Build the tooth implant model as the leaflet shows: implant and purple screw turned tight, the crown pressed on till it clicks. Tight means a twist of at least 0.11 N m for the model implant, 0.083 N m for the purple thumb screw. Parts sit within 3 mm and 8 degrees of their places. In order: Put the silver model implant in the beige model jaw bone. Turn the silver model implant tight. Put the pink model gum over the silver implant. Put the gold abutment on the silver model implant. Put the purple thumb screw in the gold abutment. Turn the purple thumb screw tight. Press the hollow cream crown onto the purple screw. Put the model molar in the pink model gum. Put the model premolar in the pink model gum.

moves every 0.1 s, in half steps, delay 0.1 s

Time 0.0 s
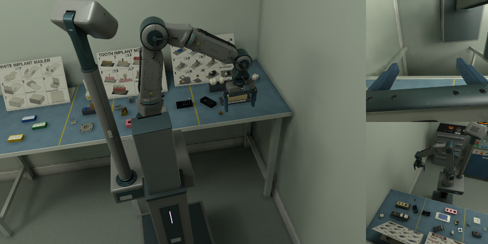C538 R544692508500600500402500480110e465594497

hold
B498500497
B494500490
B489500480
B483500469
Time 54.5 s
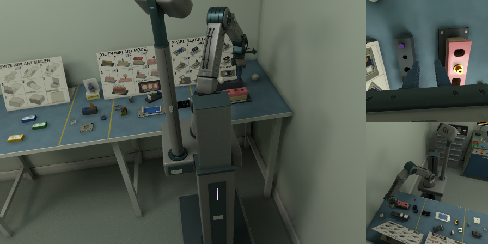C538 R562729639500600500514500401028e528616577

R518540552501504498500
R508534526
R502524507
hold
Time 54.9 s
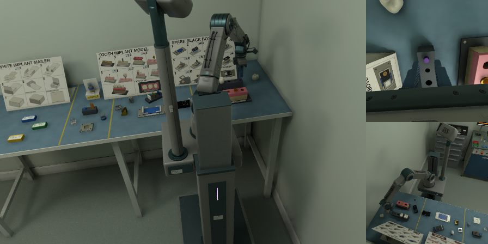C538 R566737651500600499511499401028e532627587

hold
R500500500
hold
R500504500
R500516500
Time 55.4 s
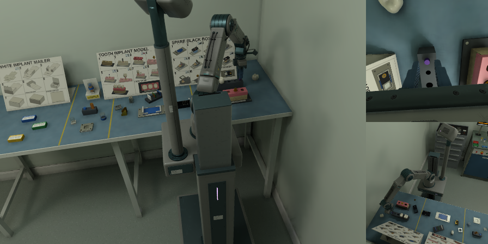C538 R566738651500600500511500401028e532627587

R498524499
R500522500e498510509
R500514500e497508508
R500508500e499504504
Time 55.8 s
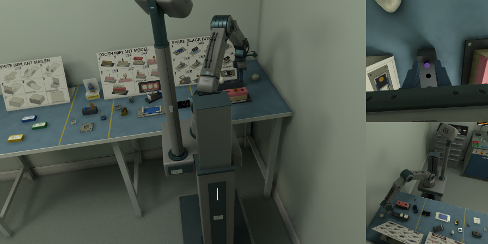C538 R566742651500600500511500401028e532629589

R500504500e500502503
R500502500
hold
R500500500500500500472
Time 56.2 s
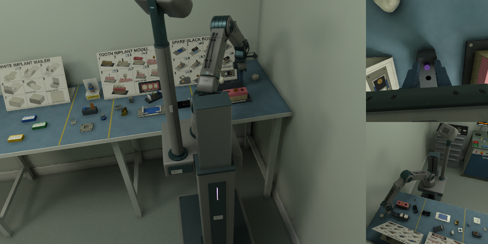C538 R566744651500600500511500401028e532630590

hold
hold
hold
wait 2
R498482499
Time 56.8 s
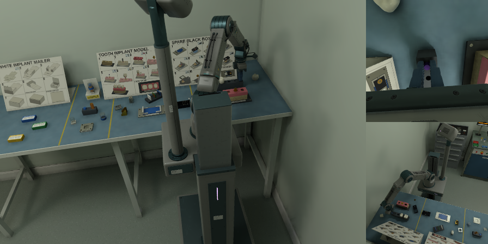C538 R566744651500600500511500401011e532630590

R498466499
R498454499
R500450500
R499446494500496500500
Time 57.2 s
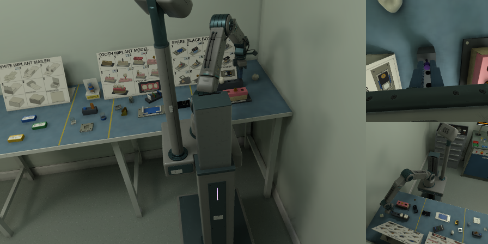C538 R566738651500600500511500401011e531627587

R494444482500488500500
R482444448499472502500
R471452414499454502500
R464472390500440500500
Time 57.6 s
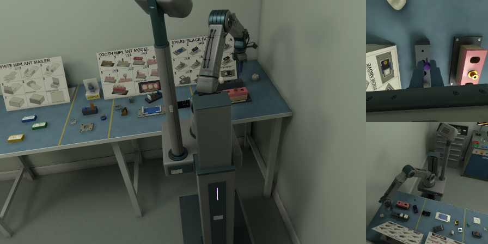C538 R564725646500600500522500402011e529618579

R460492382500430500500
R465506399499438502500
R473512421499452502500
R484518452497472500500
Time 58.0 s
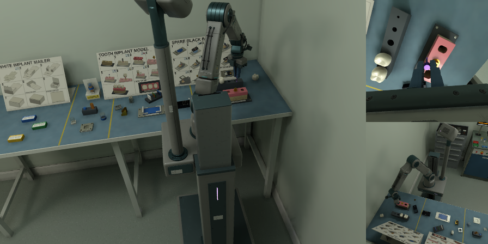C538 R557722622500600501564501423011e527605561

R492518478497488500500
R496512495
R500504500500498500500
hold
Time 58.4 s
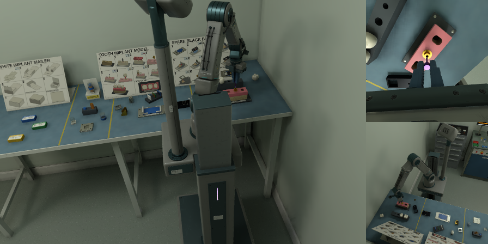C538 R554725616500600500574500433011e527604558

R500500500
R500502500
R500514500
R502528501
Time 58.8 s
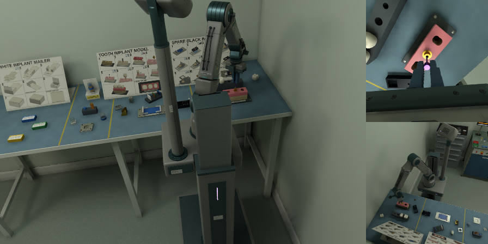C538 R554726616500600500574500433011e527604559

R502532501
R500526500
R500520500e515508507
R500518500e518508504
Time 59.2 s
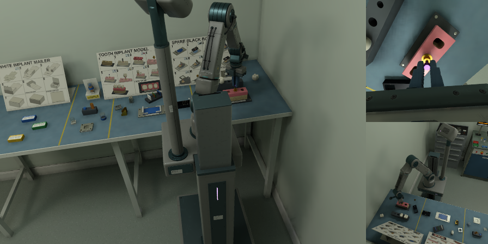C538 R554732616500600500574500433011e529606562

R501514498e514506501
R500510500e512504501
R500506500
R500504500500508500500
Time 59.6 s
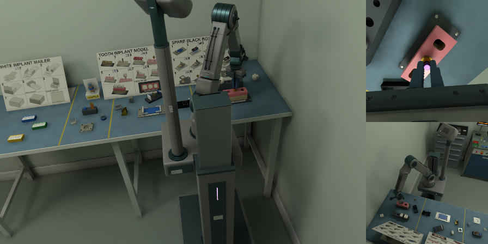C538 R554735616500600500574500433011e532608563

R500504500500546500500
R500504500500588500500
R500504500500608500500
R500504500501612498500
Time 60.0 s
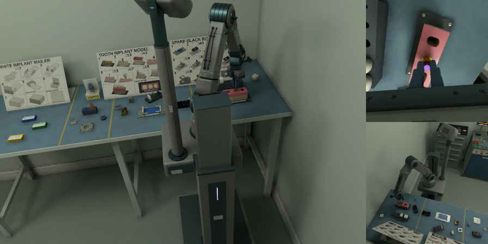C538 R554735616500600500538500408011e530608564

R500504500501612498500
R499504502502612501500
R499504502502612501500e467504520
R499504502500612500500
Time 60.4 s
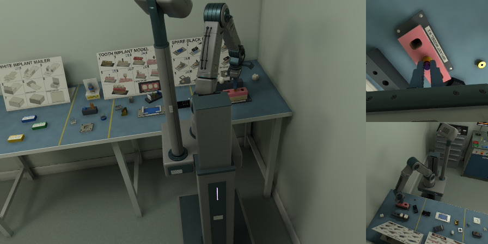C538 R554735615500600500457500410011e524608567

R500504503500612500500
R500504503502610501500
R500504503502612501500
R500504503500612500500
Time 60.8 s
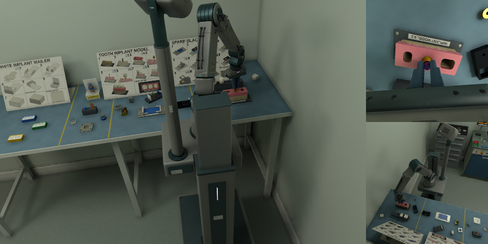C538 R554735615500600500404500471011e517608570

R500504503500612500500
R500504503502612501500e463514525
R500504503500612503500
R500504503499612502500
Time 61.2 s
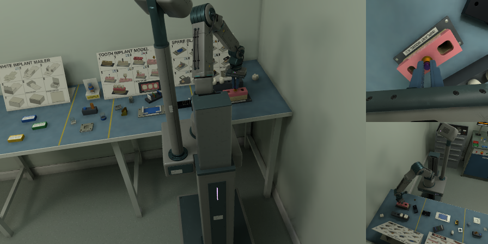C538 R554735615500600500414500552011e510610574

R502504501500612500500
R502504501500612500500
R502504501500612500500
R502504501500612500500e458528525
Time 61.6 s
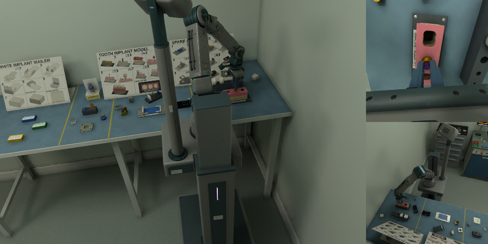C538 R554735615500600500481500598011e503614578

R502504501500610500500
R502504501499610502500
R502504501499612502500
R502504501500612500500
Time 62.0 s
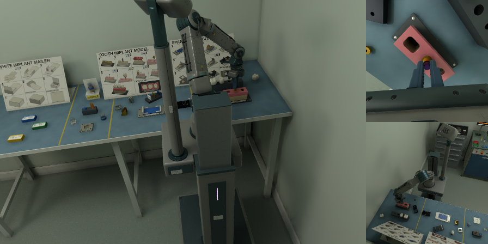C538 R554735615499600500560500580011e494619583

R502504501498612499500e458538528
R502504501497612500500
R502504501500612500500
R502504501500612500500
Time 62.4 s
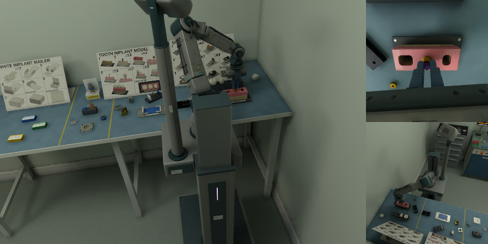C538 R555735615500600500600500509011e486626588

R502504501499612502500e465544526
R500504500499612502500e461556530
R502504501498612499500
R502504501498604499500e472546519
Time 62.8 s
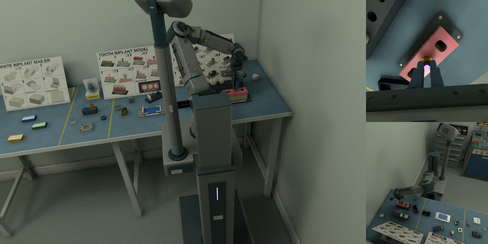C538 R555735615500600501573501432011e479635593

R502504501500564500500
R502504501500524500500
hold
hold
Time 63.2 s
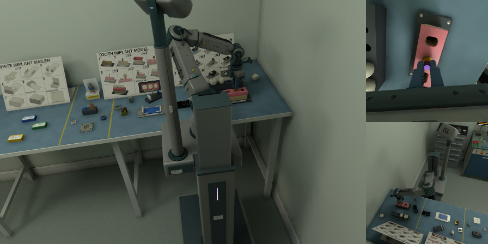C538 R555735615500600500541500409011e475641596

R500500500
hold
hold
hold
R502500501500500500514
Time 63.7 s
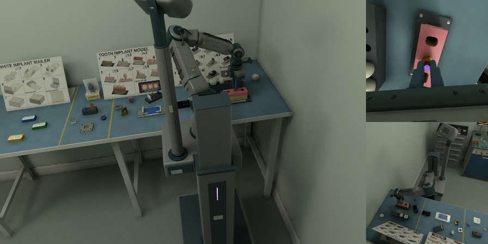C538 R555735615500600500541500409011e475641595

R502500501500500500510
R500500500500496500500
R498502499500464500500
R500502500500424500500
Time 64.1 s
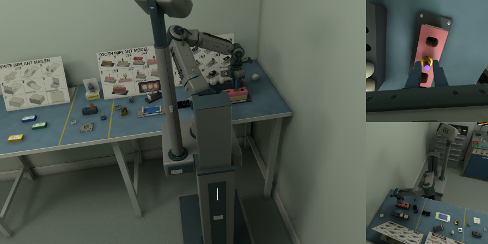C538 R555735615500600500546500411021e475641596

R500502500500402500500e521468486
R500500500500396500500
R500500500501396498500
R500498500503396500500e524466483
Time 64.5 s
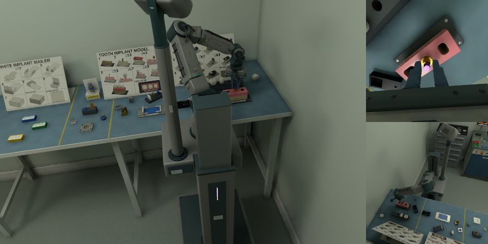C538 R555735615500600500593500464021e480634593

R498500499500396500500
R500500500500396500500
R500500500501396498500
R500498500501396498500
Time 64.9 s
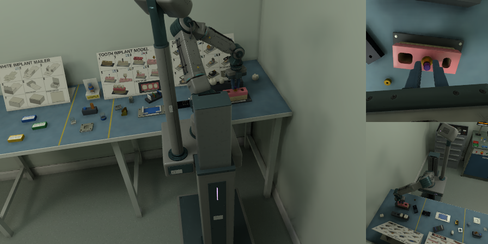C538 R555735616500600500591500541021e486627589

R500498500500396500500
R502500501500396500500e533474480
R500500500500396500500
R498498499500396500500
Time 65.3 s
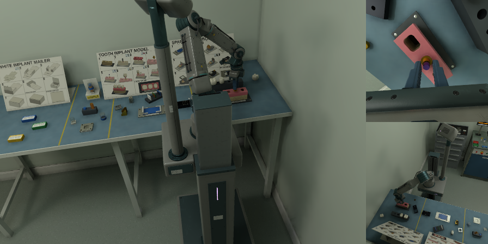C538 R555735616500600500535500594021e493620584

R500498500500396500500
R500500500500396500500e532480482
R500500500500396500500
R500500500501396498500
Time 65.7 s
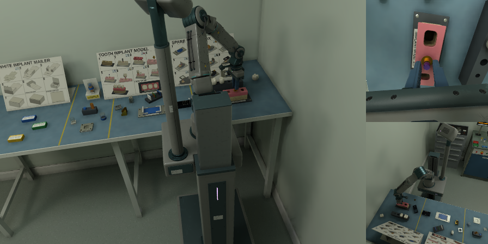C538 R555735616500600500458500591021e501615579

R500500500501396498500
R498498499500396500500
R500498500500396500500
R500500500500396500500e527492485
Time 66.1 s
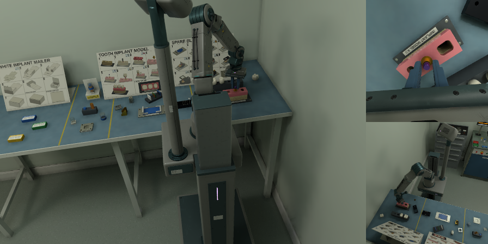C538 R554735616500600500406500534021e509611575

R500500500500396500500
R500500500500396500500
R501500498500398500500
R500500500500398500500
